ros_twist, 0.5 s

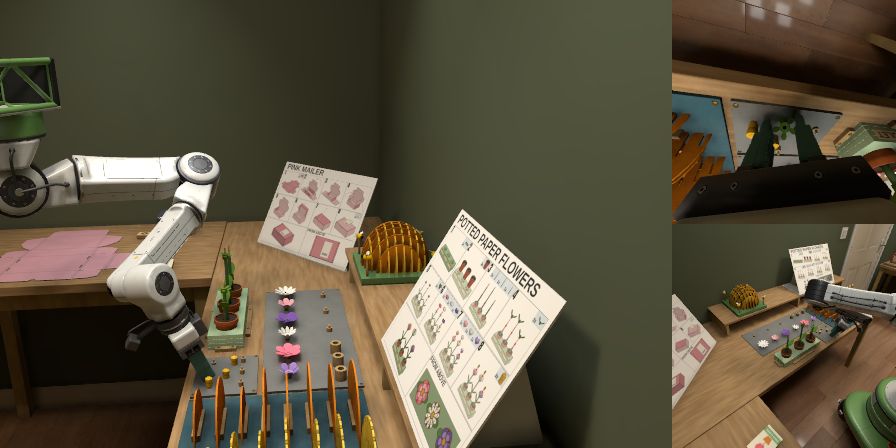R 362 -388 806, 29 -25 -92, 67 74 0, 31. Base. Camera -579 -1016 1445, 90 32 -29, 33 -94 -1

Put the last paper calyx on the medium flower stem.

twist: {linear: {x: 0.066, y: -0.004, z: 0.161}, angular: {x: 0.17, y: 0.21, z: 0.24}}
gripper: {position: 0.030}
cmd_vel: {linear: {x: 0.000, y: 0.000}, angular: {z: 0.000}}
